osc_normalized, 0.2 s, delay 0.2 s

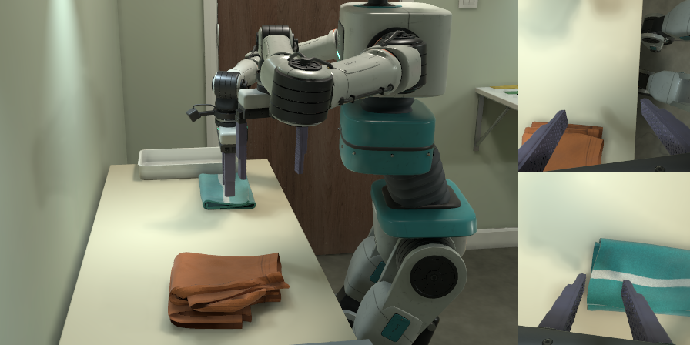R 402 -74 819, 3 -15 -99, 19 -97 15, 54. L 287 181 942, 3 -8 -100, -93 -36 0, 109. Base. Camera 230 1459 1344, 6 -95 -30, -100 -6 0

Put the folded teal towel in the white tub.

[0.000, -0.001, -0.093, 0.000, 0.000, 0.000, 0.16, 0.000, 0.000, 0.000, 0.000, 0.000, 0.000, -0.71, 0.000, 0.000, 0.000]
